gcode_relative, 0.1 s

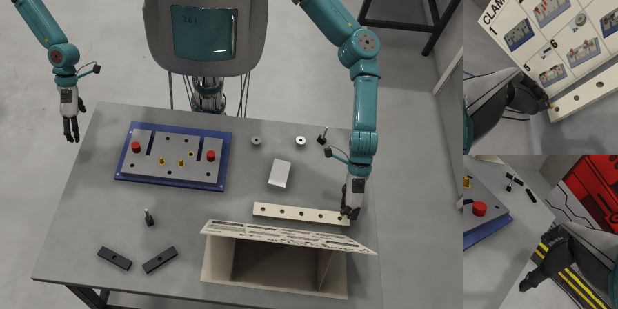R 349 -389 118, 0 0 -100, 100 0 0, 96, tips 15 -12 123, 21 106 124, 4 106 125. L 593 442 89, 0 0 -100, -100 -4 0, 3, tips 16 -38 125, 21 -54 126, 4 -58 126. Base. Camera 1126 83 1180, -54 1 -84, -3 100 4

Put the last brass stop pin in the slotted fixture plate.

T2 G91 G1 X-4.9 Y-12.5 Z10.5 A0.0 B0.0 C0.0 S0.0
